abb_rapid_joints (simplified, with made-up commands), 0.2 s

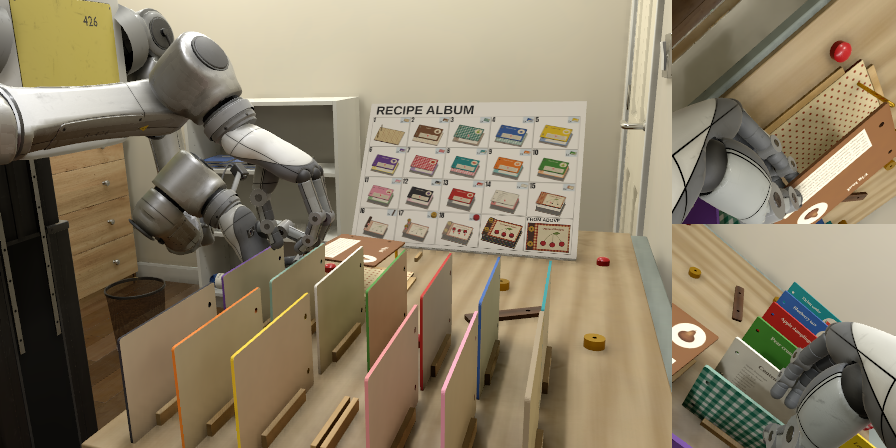R joints 54 56 -65 130 35 -83 79, 587 -160 991, 0 0 -100, 100 9 0, 24, tips 15 31 134, 25 71 135, 6 70 135, -12 71 131. L joints 12 -1 -55 107 -37 -86 -128, 554 -14 926, 100 -1 -1, 1 -7 100, 0, tips 17 -40 134, 25 -56 136, 7 -54 133, -12 -51 131. Torso joints 773. Base. Camera 912 -821 1198, -36 90 -25, 93 36 -4
T_ROB_R: MoveAbsJ [53.9,56.5,-65.2,130.2,34.7,-82.5,79.4], v10, fine, tool0;
T_ROB_R: g_MoveTo 23.8;
T_ROB_R: Set_thumb [15.3,30.5,133.9];
T_ROB_R: Set_index [24.7,70.6,135.4];
T_ROB_R: Set_middle [6.0,70.5,135.2];
T_ROB_R: Set_ring [-11.8,71.1,131.1];
T_ROB_L: MoveAbsJ [11.8,-0.7,-55.4,106.9,-36.5,-85.7,-128.4], v10, fine, tool0;
T_ROB_L: g_MoveTo 0.0;
T_ROB_L: Set_thumb [16.9,-40.3,133.9];
T_ROB_L: Set_index [25.2,-55.6,135.7];
T_ROB_L: Set_middle [6.7,-54.4,133.3];
T_ROB_L: Set_ring [-11.9,-51.0,131.3];
Set_torso [773.0];
Set_base [0.0,0.0,0.0];

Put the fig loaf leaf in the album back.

T_ROB_R: MoveAbsJ [53.8,56.0,-65.5,129.4,34.3,-82.1,79.2], v30, fine, tool0;
T_ROB_R: g_MoveTo 24.0;
T_ROB_R: Set_thumb [14.8,30.7,133.8];
T_ROB_R: Set_middle [6.0,70.2,135.3];
T_ROB_L: MoveAbsJ [12.0,0.6,-55.8,107.2,-36.6,-85.1,-127.5], v30, fine, tool0;
T_ROB_L: Set_thumb [15.9,-55.4,129.1];
T_ROB_L: Set_index [22.8,-44.7,131.0];
T_ROB_L: Set_middle [5.7,-52.3,133.3];
T_ROB_L: Set_ring [-11.3,-48.5,129.7];
Set_base [0.0,0.1,0.0];
